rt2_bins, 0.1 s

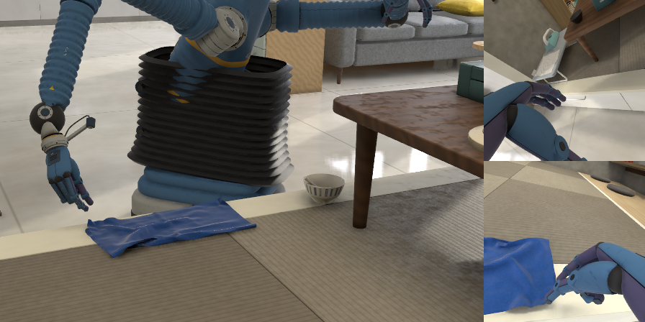R 94 -1071 68, 42 20 -89, 29 -95 -7, 7, tips 17 26 144, 15 62 142, 6 34 81, -9 31 70. L 703 -28 426, 0 0 -100, -100 0 0, 116, tips 15 27 139, 23 -111 142, 6 -111 142, -10 -112 137. Camera 993 -2520 749, -31 90 -32, 94 33 2

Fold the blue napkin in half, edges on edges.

0 124 123 124 131 118 136 241 128 128 128 128 128 128 128 128 128 128 128 128 128 128 128 128 128 128 0 128 128 128 128 128 128 128 128 128 128 128 128
